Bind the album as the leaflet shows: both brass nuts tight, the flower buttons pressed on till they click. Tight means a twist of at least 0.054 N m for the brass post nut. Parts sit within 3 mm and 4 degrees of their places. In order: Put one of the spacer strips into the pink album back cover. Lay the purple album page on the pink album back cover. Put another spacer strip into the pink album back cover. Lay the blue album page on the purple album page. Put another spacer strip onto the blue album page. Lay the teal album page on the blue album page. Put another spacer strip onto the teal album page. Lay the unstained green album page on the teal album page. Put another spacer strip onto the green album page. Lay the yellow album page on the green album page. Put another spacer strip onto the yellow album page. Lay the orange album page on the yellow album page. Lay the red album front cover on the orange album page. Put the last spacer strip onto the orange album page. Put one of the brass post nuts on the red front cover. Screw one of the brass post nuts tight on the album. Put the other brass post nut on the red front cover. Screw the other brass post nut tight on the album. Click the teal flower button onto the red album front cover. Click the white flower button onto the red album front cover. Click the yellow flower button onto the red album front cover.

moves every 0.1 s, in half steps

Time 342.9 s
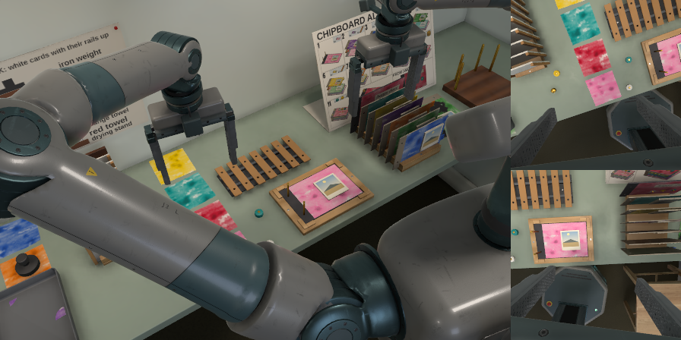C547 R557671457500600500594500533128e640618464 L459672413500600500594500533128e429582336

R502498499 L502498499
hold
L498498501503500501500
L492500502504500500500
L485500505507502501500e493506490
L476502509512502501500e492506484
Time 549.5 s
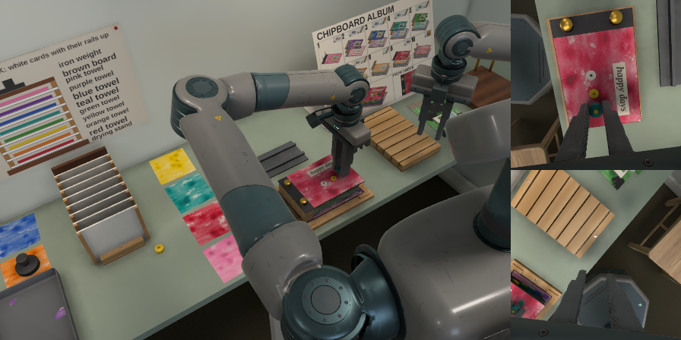C547 R592703464500600500588500452032e675654458 L539723456500600500448500586022e464636419

L516508506
L503512501
L497512499
L497512499
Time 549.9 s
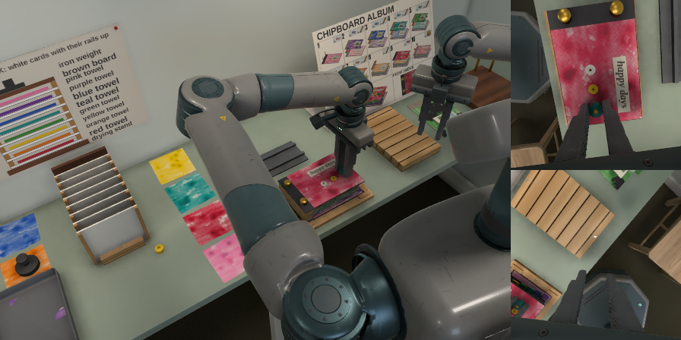C547 R592703464500600500588500452032e674654458 L540726456500600500448500585022e466638420

L499510498
L501510497
L498508496
L498506496
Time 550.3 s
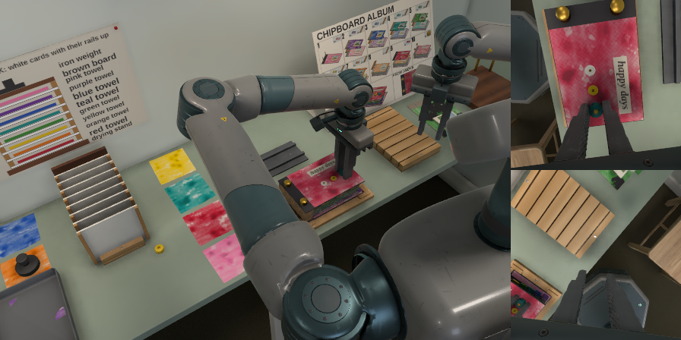C547 R592703464500600500588500452032e675654458 L540727457500600500448500585022e466639420

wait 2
L498500496
L498498496
hold
L498498496500500500514
hold
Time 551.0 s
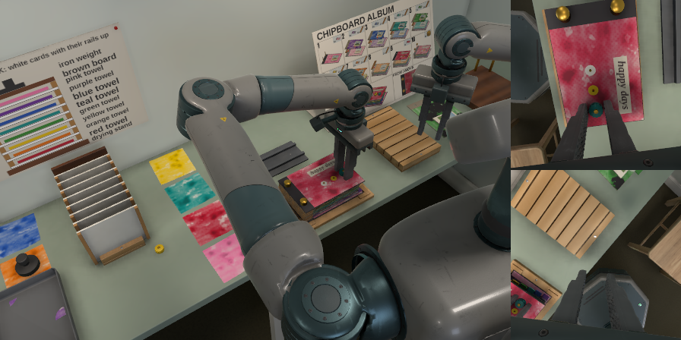C547 R592703464500600500588500452032e675654458 L540727456500600500448500585036e466639420

hold
L499498498
L499496498
L499484498
L498468496
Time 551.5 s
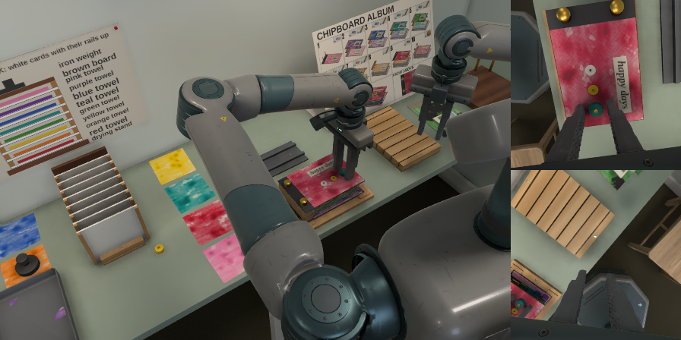C547 R592703464500600500588500452032e675654458 L540726456500600500448500585036e466639420

L488452488e486470489
L472444473e470460478
L441458448
L414478423
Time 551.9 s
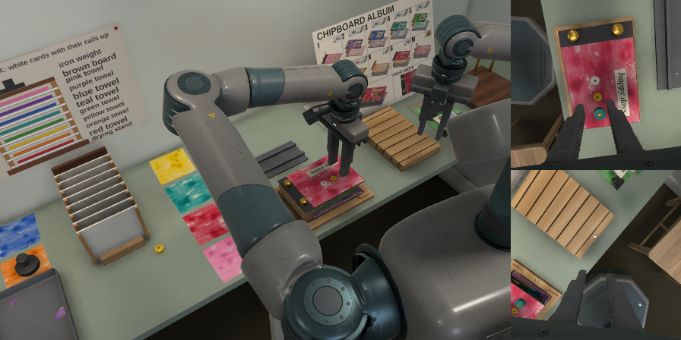C547 R592703464500600500588500452032e675654458 L536718453500600500448500585036e461632417

L394494408
L389498401
L389498401e390496410
L389498401498502501500e393498402
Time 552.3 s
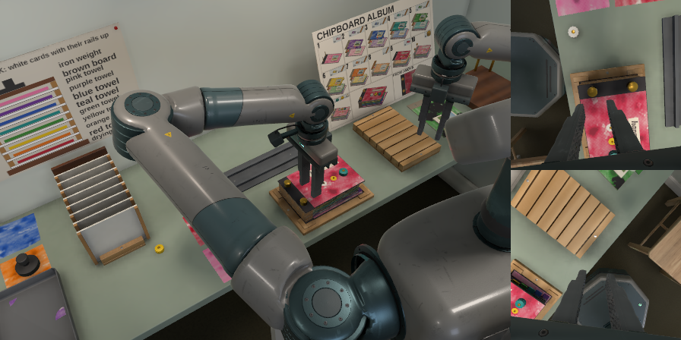C547 R592703464500600500588500452032e675654458 L515717434500600501448499585036e441631403

L389498401e399502395
L389502401e404508388
L396514407e413516388
L410530418e427526399
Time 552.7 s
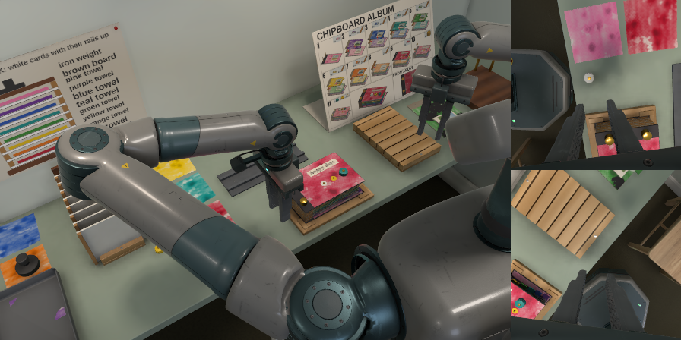C547 R592703464500600500588500452032e675654458 L496719418500600501449500586036e423632383

L438558442
L468580469
L488588488
L497580497
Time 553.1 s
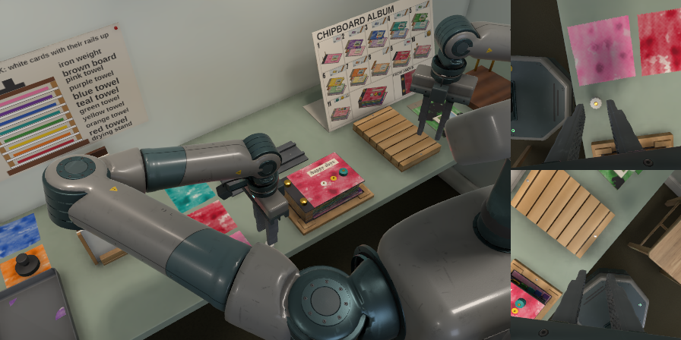C547 R592703464500600500588500452032e675654458 L490732413500600500449500586036e417641375

L499552498
L501524497
hold
hold
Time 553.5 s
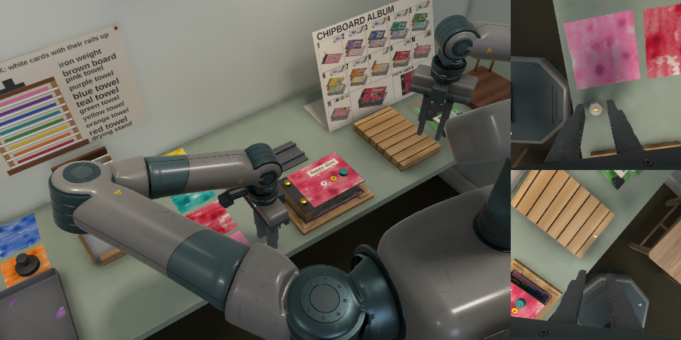C547 R592703464500600500588500452032e675654458 L490737413500600500449500586036e417645376

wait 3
L502498499
hold
L502500499
hold
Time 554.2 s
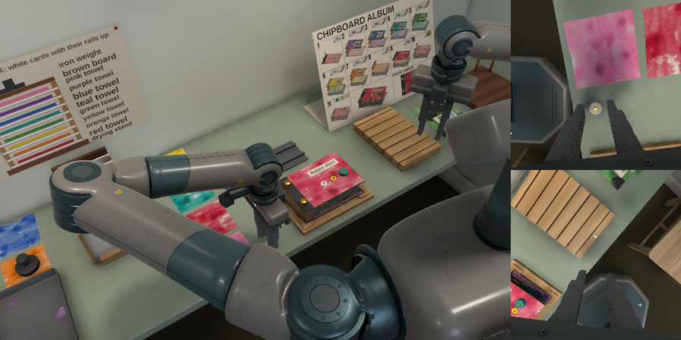C547 R592703464500600500588500452032e675654458 L490737413500600500449500586036e417645376

hold
hold
L504506500500504500500
L507516501500508500500e506502513
L506522499e506506513
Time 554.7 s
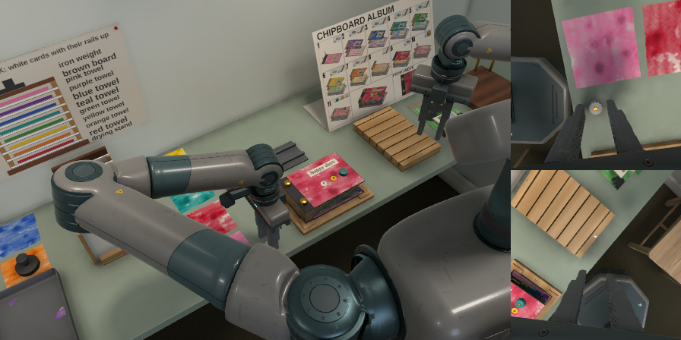C547 R592703464500600500588500452032e675654458 L491738413500600500450500587036e418646377

L502520499e503510507
L501514497
L499508498
hold
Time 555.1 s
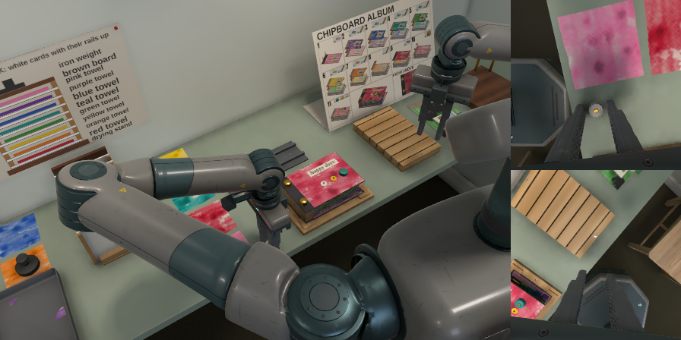C547 R592703464500600500588500452032e675653458 L491741413500600500452500588036e418647378

L500500500502500499478
hold
hold
hold
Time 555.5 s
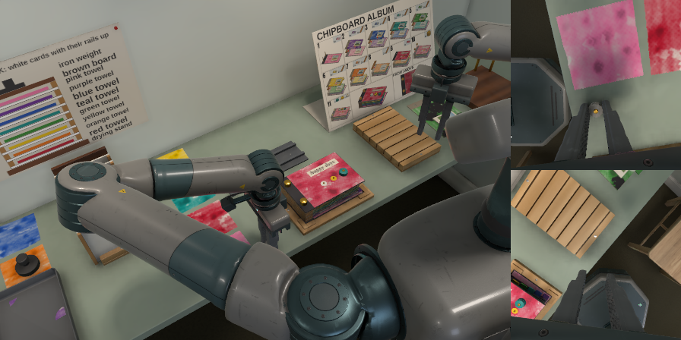C547 R592703464500600500588500452032e675653458 L491742413500600500452500588022e418647378

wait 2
L501492497500500500504
L501460497
L502422499
L507386506e503426492
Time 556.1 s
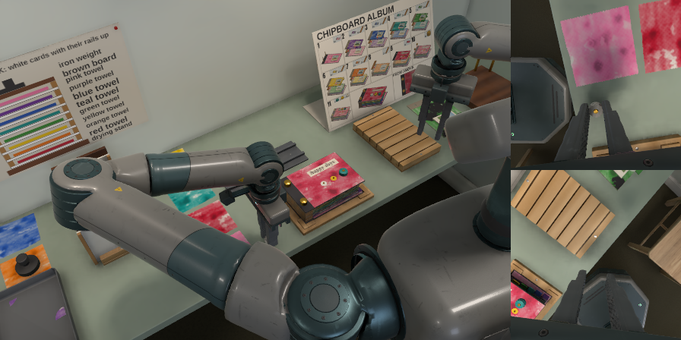C547 R592703464500600500588500452032e675653458 L491736413500600501452500588022e418644377

L519372518498498501500
L551398549
L581440580498498501500
L603478605500498500500e599480624
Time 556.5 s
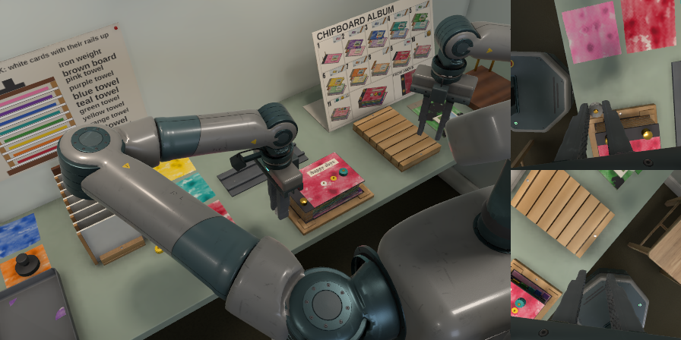C547 R592703464500600500588500452032e675654458 L500718423500600500451500587022e424632384

L611494612500496500500
L611498612
L604502602
L576520575504498498500
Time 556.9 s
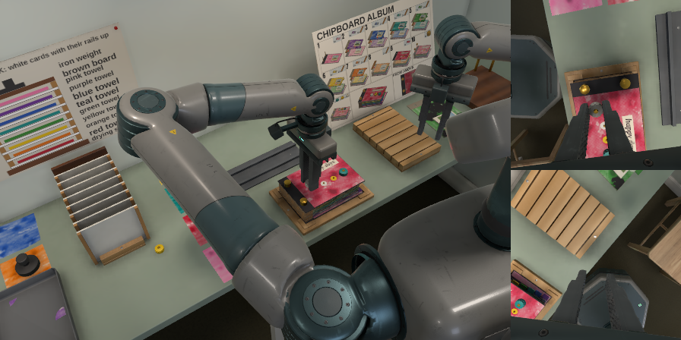C547 R592703464500600500588500452032e674653458 L519718442500600498449501586022e443631404

L544540544
L517536518
hold
hold
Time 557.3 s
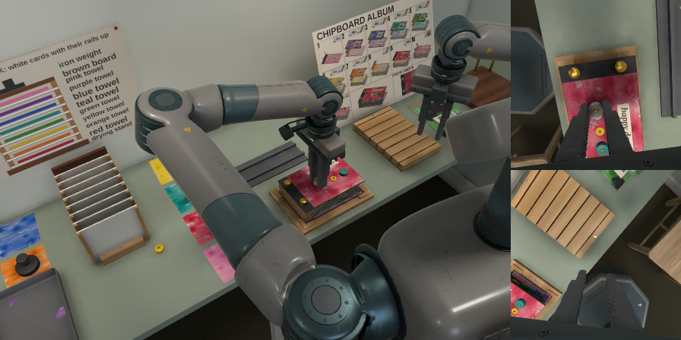C547 R592703464500600500588500452032e675653458 L523723446500600500449500586022e449636410

hold
hold
L514500507
L529502515500498500500e532502523
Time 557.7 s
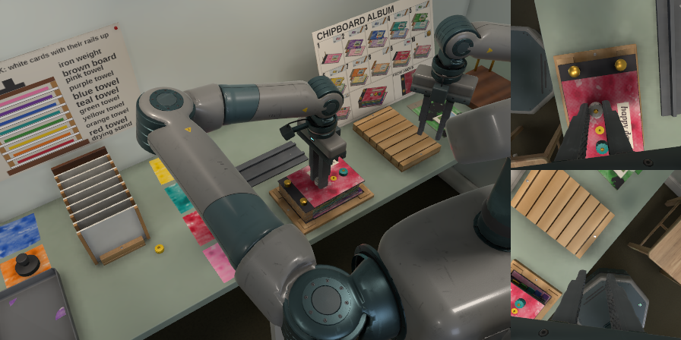C547 R592703464500600500588500452032e675654458 L524723447500600500449500586022e449636410

L528506513e529500520
L515510509
L503512501
L499510498
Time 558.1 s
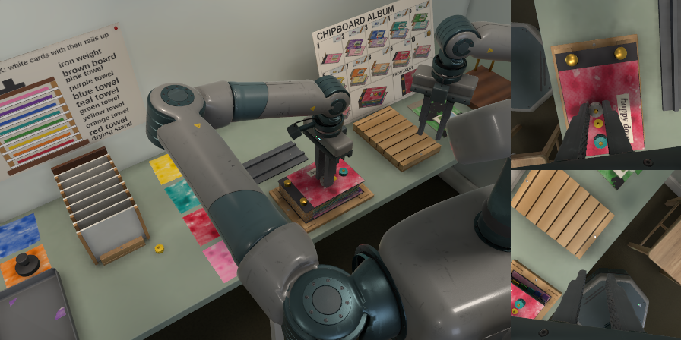C547 R592703464500600500588500452032e675654458 L527725449500600500448500585022e453636413

L498510496
L499510498
L499510498
L499510498
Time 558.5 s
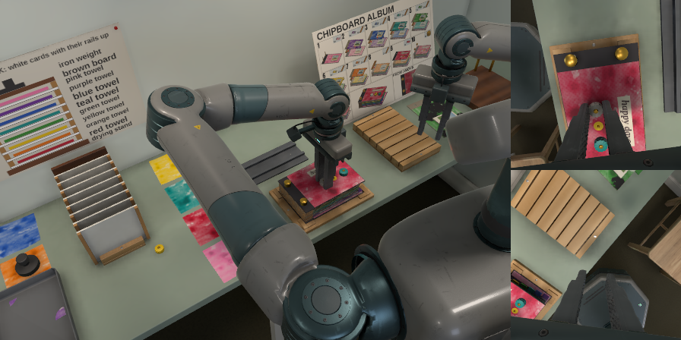C547 R592703464500600500588500452032e675654458 L527727449500600500448500585022e453637413

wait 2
L499502498
L499498498
hold
L499498498500500500514
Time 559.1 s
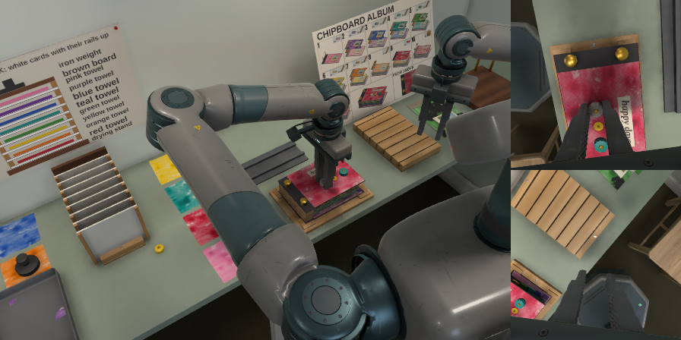C547 R592703464500600500588500452032e675654458 L527727449500600500448500585022e453637413

hold
hold
hold
L501496497
L501484497
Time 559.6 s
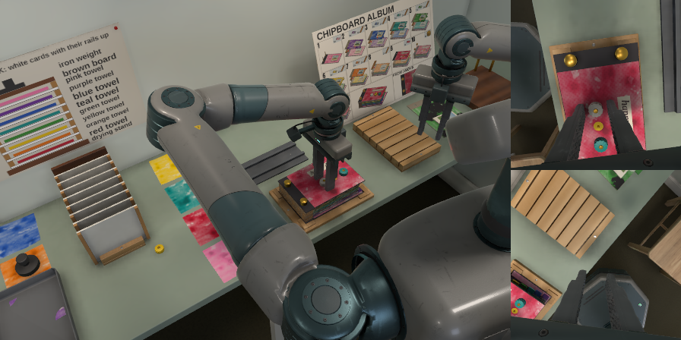C547 R592703464500600500588500452032e675654458 L527727449500600500448500585036e453637413

L497468497
L481452491
L460446485500502500500
L422460470500514500500
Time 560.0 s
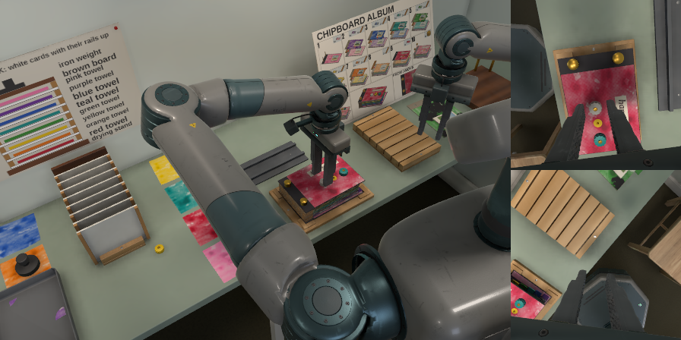C547 R592703464500600500588500452032e675654458 L525721448500600500448500585036e450633410

L389480459499528503500
L363494451498542505500e401498413
L356498450498548505500e404500406
L355498448497554508500
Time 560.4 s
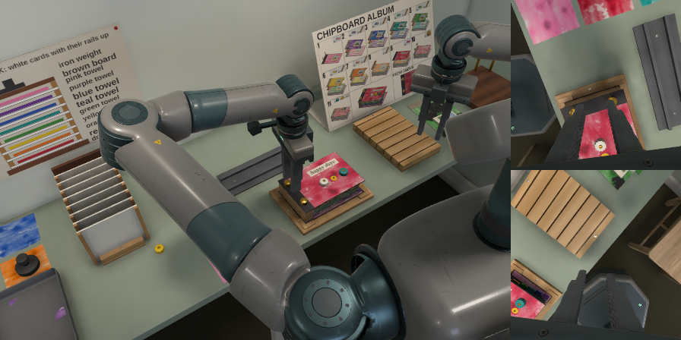C547 R592703464500600500588500452032e675654458 L503718441498600500468499595036e434632396

L357498447497558508500
L355498448498562510500
L356498450500562509500e424508383
L356498450500562509500e435508382
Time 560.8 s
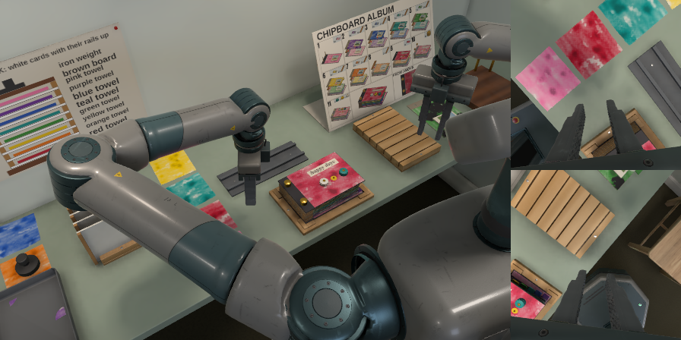C547 R592703464500600500588500452032e675654458 L481718433494600500499500600036e419634376

L357498451500564509500e439512376
L357500451502562508500e445522371
L357498453502562508500e453522370
L357498451503558507500e463522367
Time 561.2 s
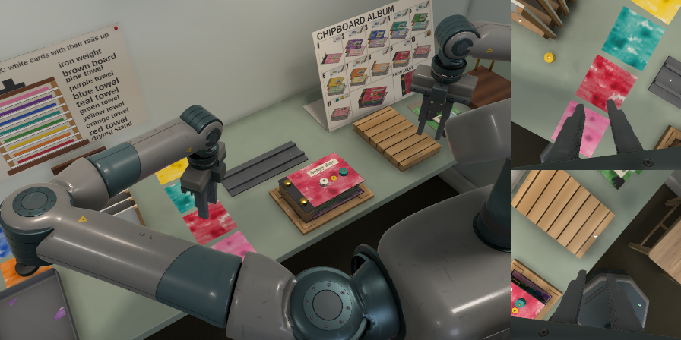C547 R592703464500600500588500452032e675654458 L455718425491600504536499593036e409637353

Re496498502 L359500452503554507500
L366508454503548507500
L380522458503540505500
L415552469500526504500
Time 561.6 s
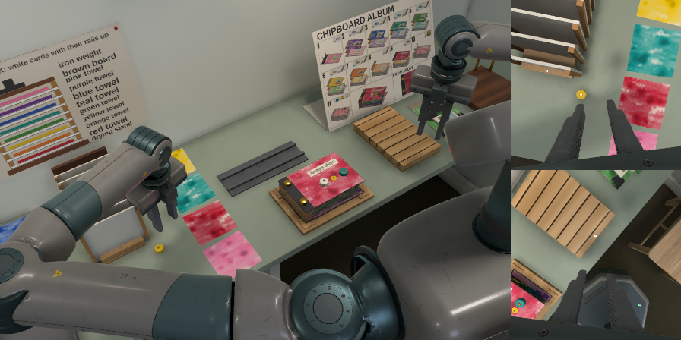C547 R592703464500600500588500452032e675653458 L428719416490599510566499575036e404642330

L452578482
L483588492
L497580497
L502552499
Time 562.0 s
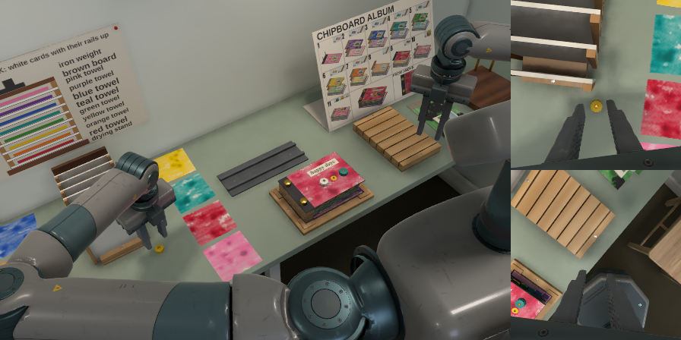C547 R591703464500600500588500452032e675653458 L422732414490599510570500571036e404647328

L502524499
hold
hold
hold
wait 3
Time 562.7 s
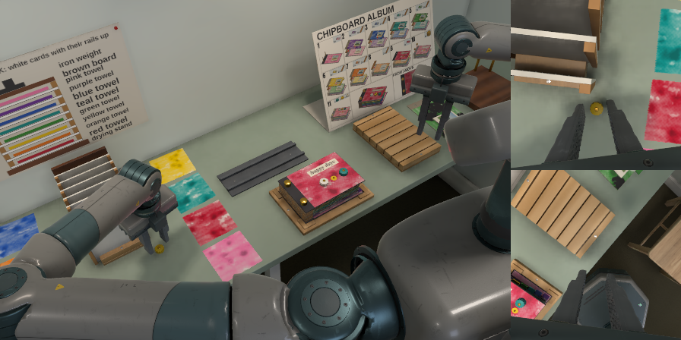C547 R592703464500600500588500452032e675653458 L422737414489599510570500571036e404648328

L504496498
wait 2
L502498499
hold
L502500499500496500500
L502506499500482500500
L501514497500466500500e501500522
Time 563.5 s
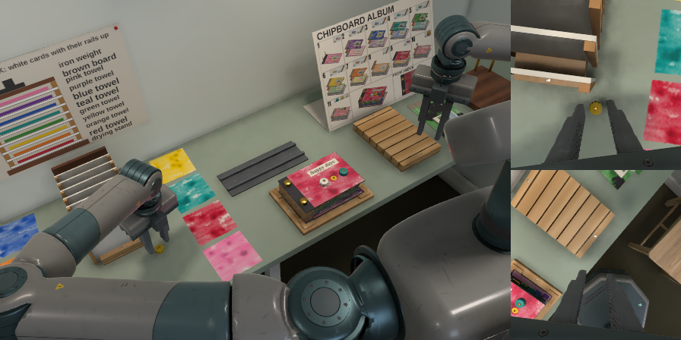C547 R592703464500600500588500452032e675653458 L422737414489599510568500574036e404648329

L501520497500470500500e501500517
L501522497500482500500e500500515
hold
L502506499
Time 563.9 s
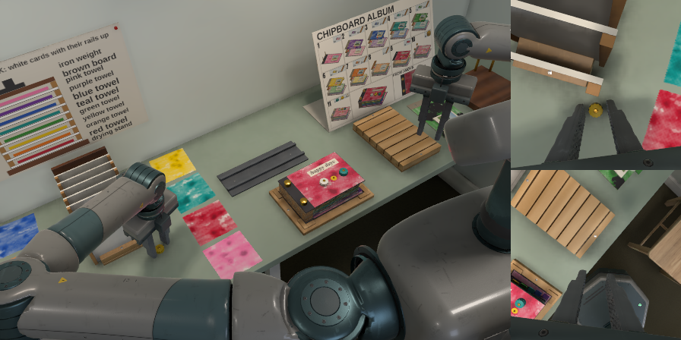C547 R592703464500600500588500452032e675653458 L422740413488599508557500582036e404648331

hold
L502500499501500502478
hold
hold
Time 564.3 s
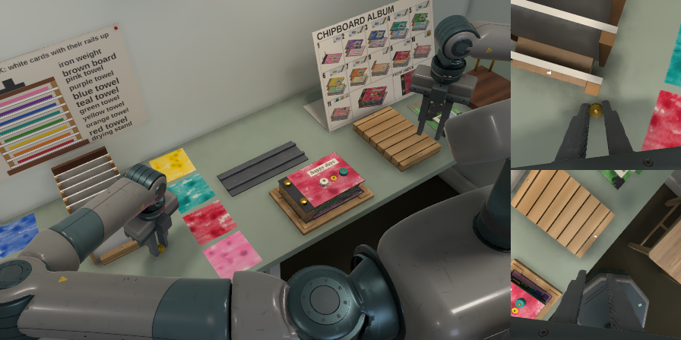C547 R592703464500600500588500452032e675653458 L422741414487599508557500582022e404648331

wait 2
L501498497500500500504
L501492497
L501462497
L503424501
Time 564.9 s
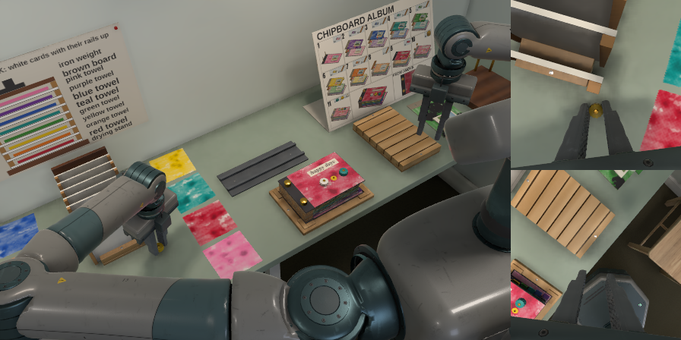C547 R591703464500600500588500452032e675653458 L422738413487599509557500582022e404648331

L510386502500496500500
L525372506500490500500
L566400520500480500500e507454545
L606442535499470498500
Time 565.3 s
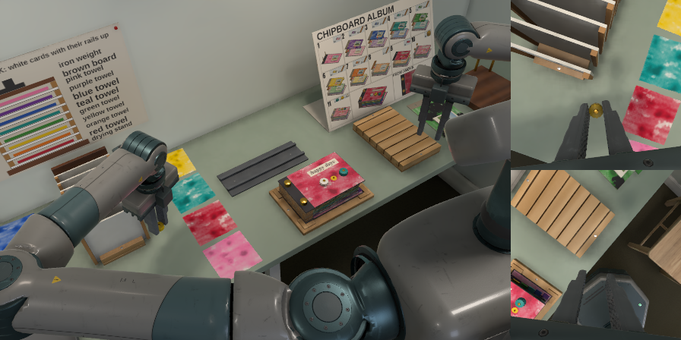C547 R591703464500600500588500452032e675653458 L429719416487599508550499586022e404642331

L635476544497462499500
L645490548497458499500
L649498546500454500500
L650498548502452499500e555474653
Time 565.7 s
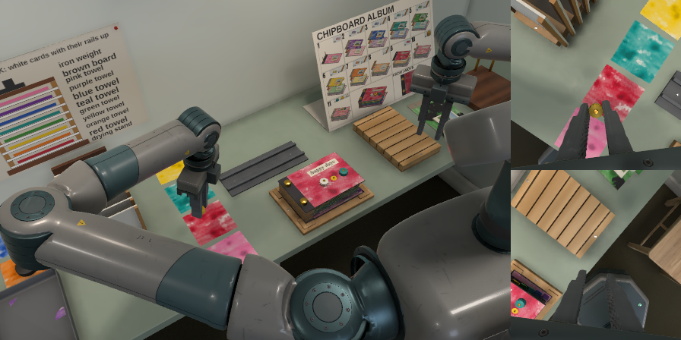C547 R592703464500600500588500452032e675653458 L454717425485599504526500597022e409637354

L649500546502450499500
L647498547501448497500
L647498547501448497500
L647498547501448497500e596492637
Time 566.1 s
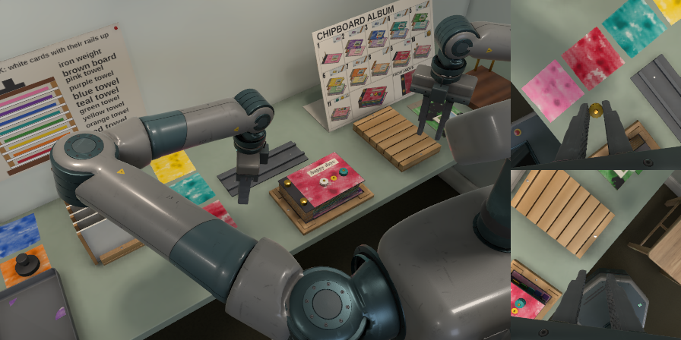C547 R592703464500600500588500452032e675653458 L479717433485599499495500600022e422633380

L649498546502450499500e603490629
L647498547502452499500e613492622
L647498547502454499500e614498610
L647498547502456499500e619502601
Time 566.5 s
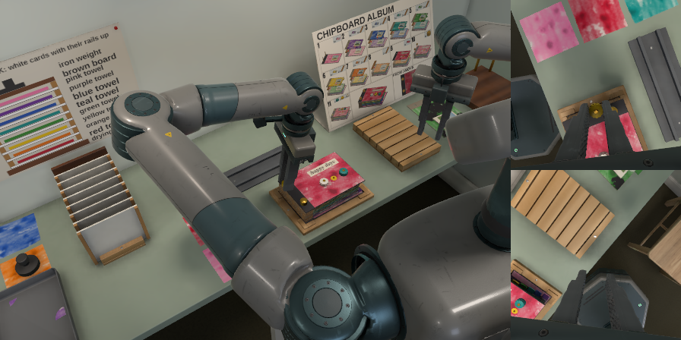C547 R592703464500600500588500452032e675653458 L505717442485599495466500594022e441631402

L645500548501460497500e621508592
L637502545501466497500e617510578
L601520533502478499500
L560534516
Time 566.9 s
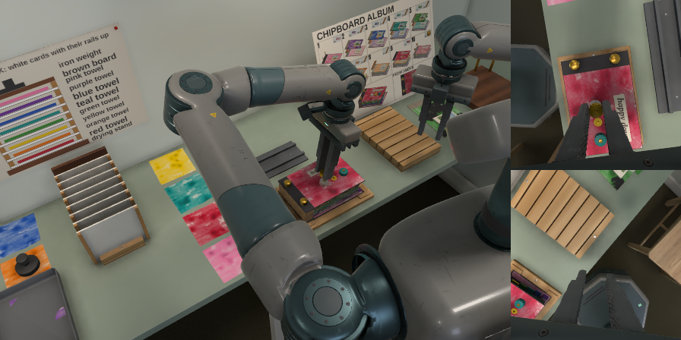C547 R592703464500600500588500452032e675653458 L528719449486599492449500586022e461632417

L522532505
L504518500
hold
hold
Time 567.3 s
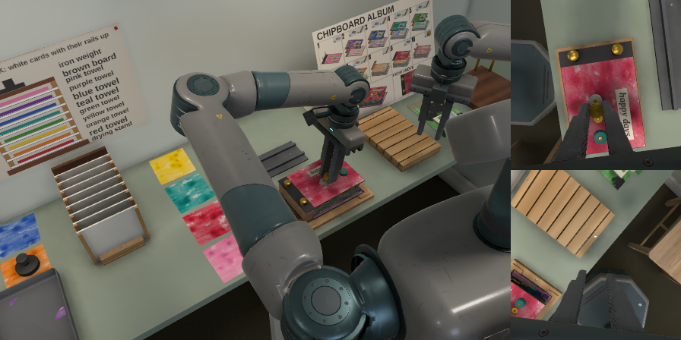C547 R592703464500600500588500452032e675653458 L529723450487599492449500586022e464635419

hold
hold
hold
L497498497
L496498495
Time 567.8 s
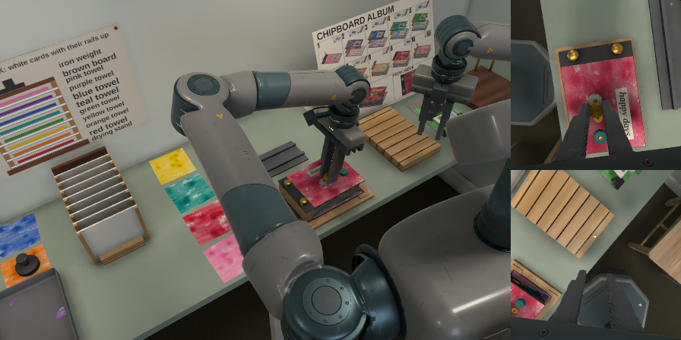C547 R592703464500600500588500452032e675653458 L529723450487599492449500586022e464635419

hold
hold
hold
L515498509
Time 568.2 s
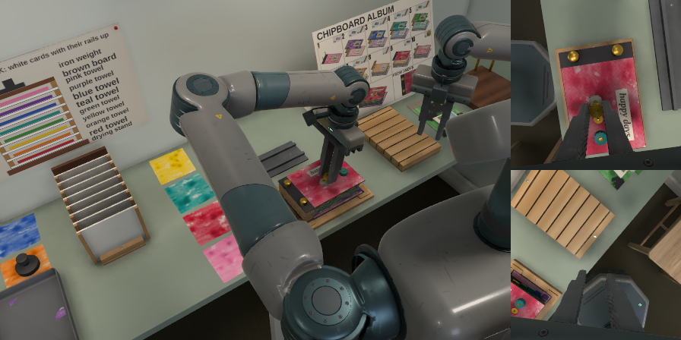C547 R592703464500600500588500452032e675653458 L529723450487599492449500586022e464635419

L530500517
L530504517
L515510509
L503512501
